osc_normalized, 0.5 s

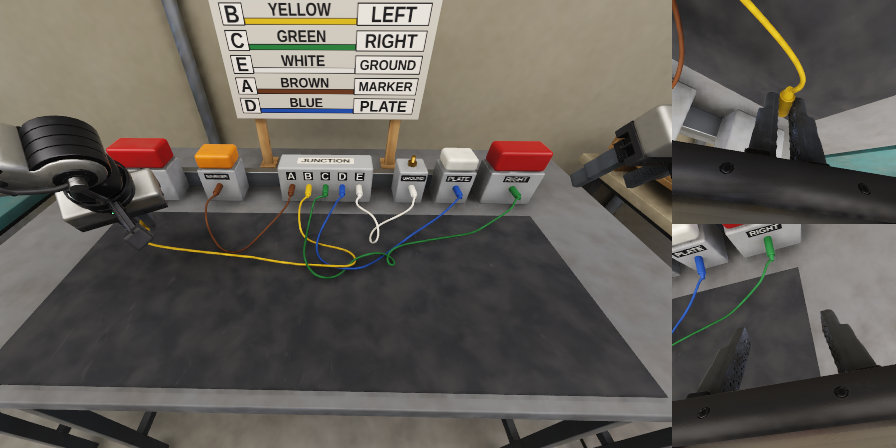R 449 -384 172, 50 -1 -86, -2 -100 0, 66. L 473 339 63, 42 26 -87, -52 86 1, 12. Base. Head 0 43. Camera 123 0 386, 73 0 -68, 0 -100 0

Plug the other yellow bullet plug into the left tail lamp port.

[0.000, 0.000, 0.000, 0.000, 0.000, 0.000, -0.19, 0.040, 0.063, -0.001, -0.009, 0.002, -0.106, 1.00, 0.000, 0.000, 0.000, 0.000, 0.000]
